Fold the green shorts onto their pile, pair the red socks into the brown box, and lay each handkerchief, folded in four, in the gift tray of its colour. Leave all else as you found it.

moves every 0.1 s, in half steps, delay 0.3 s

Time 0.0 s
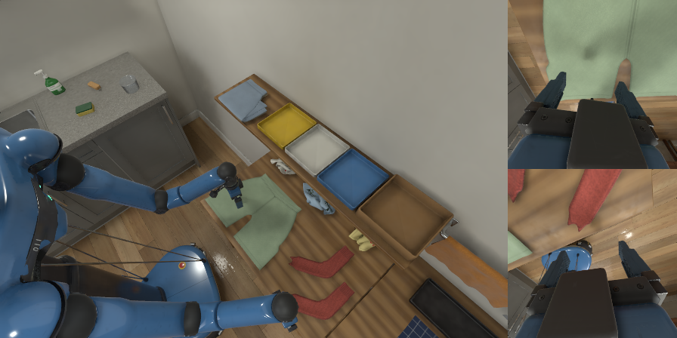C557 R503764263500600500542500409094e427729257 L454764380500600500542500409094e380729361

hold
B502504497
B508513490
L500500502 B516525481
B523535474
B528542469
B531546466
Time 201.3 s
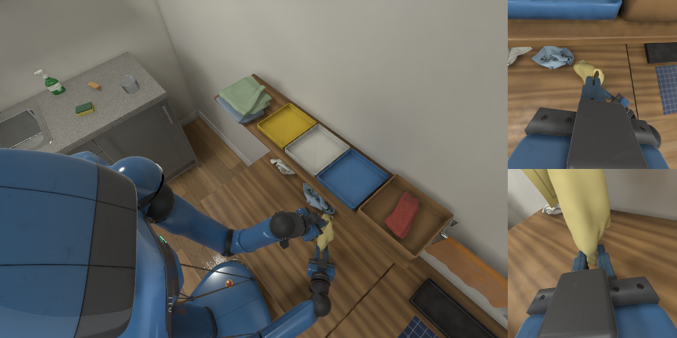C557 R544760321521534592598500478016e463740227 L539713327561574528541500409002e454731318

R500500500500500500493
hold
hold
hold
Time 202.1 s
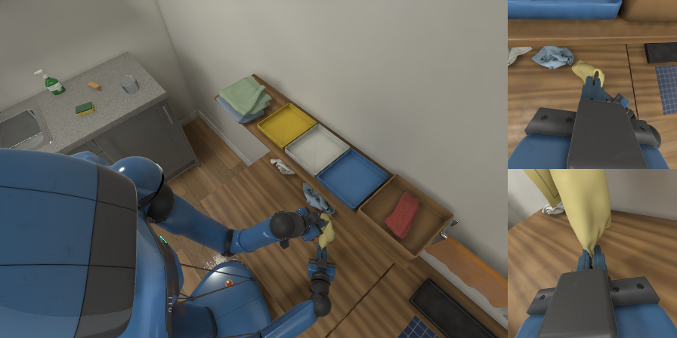C557 R544761321521534592598500478006e463740227 L539713327561574528541500409002e454731318

hold
hold
hold
hold
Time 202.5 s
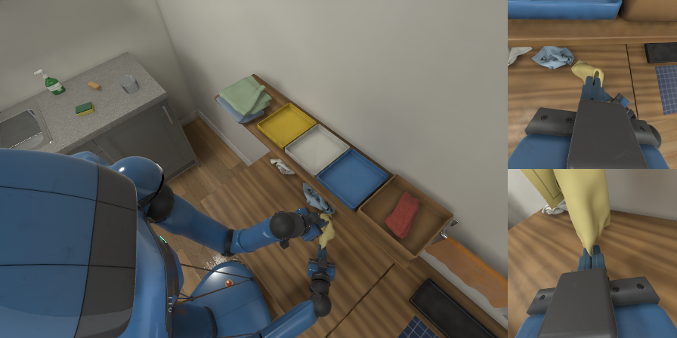C557 R544760321521534592598500478006e463740227 L539713327561574528541500409002e454731318

hold
hold
hold
hold
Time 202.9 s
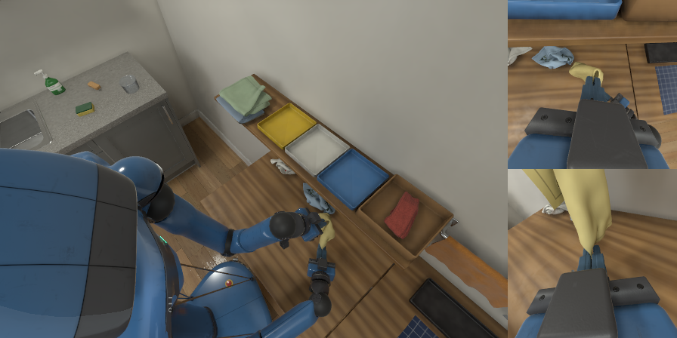C557 R544760321521534592598500478006e463740227 L539712327561574528541500409002e454731318

hold
hold
hold
hold
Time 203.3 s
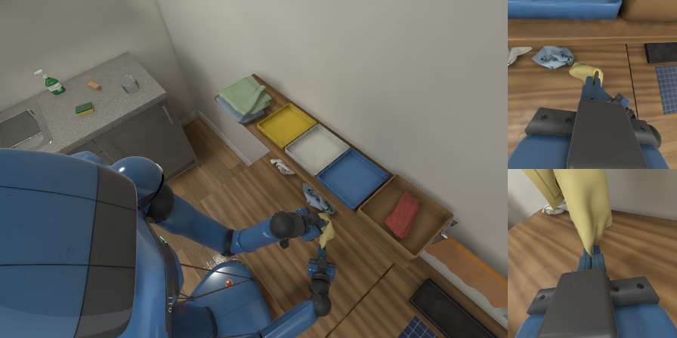C557 R544760321521534592598500478006e463740227 L539713327561574528541500409002e454731318

hold
hold
hold
hold
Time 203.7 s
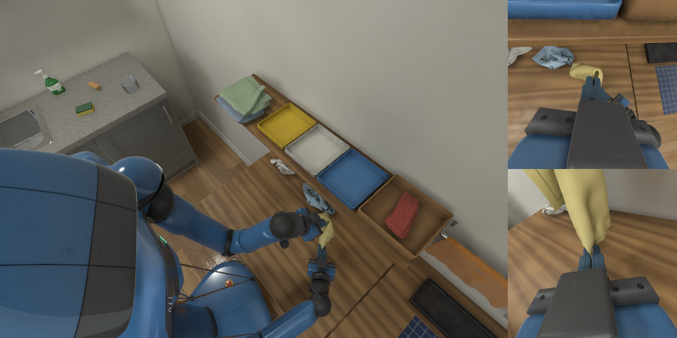C557 R544760321521534592598500478006e463740227 L539713327561574528541500409002e454731318

hold
hold
hold
hold
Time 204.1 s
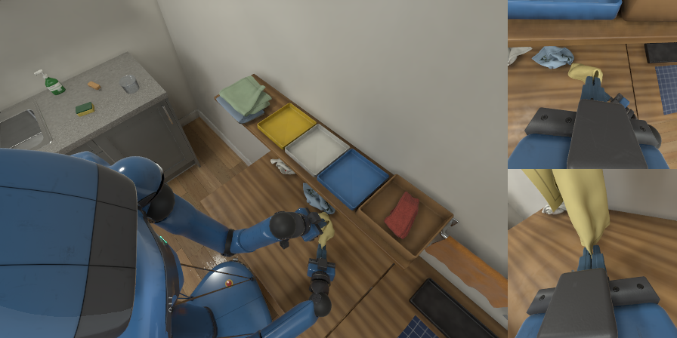C557 R544760321521534592598500478006e463740227 L539713327561574528541500409002e454731318

hold
hold
hold
hold
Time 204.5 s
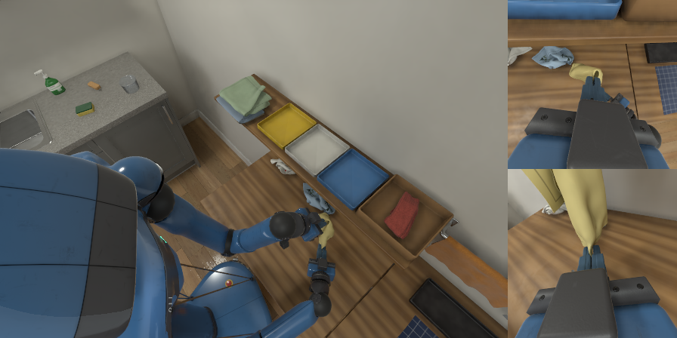C557 R544760321521534592598500478006e463740227 L539713327561574528541500409002e454731318

hold
hold
hold
hold
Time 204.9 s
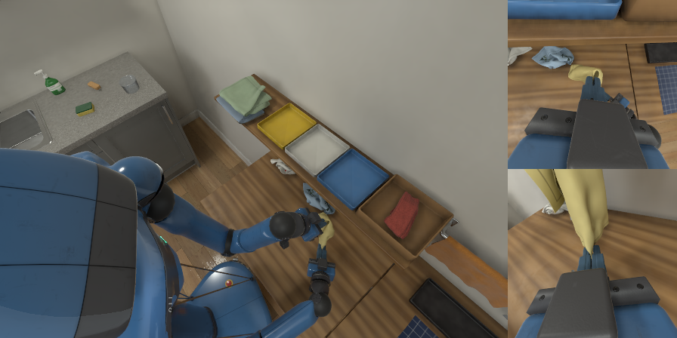C557 R544760321521534592598500478006e463740227 L539713327561574528541500409002e454731318

hold
hold
hold
hold
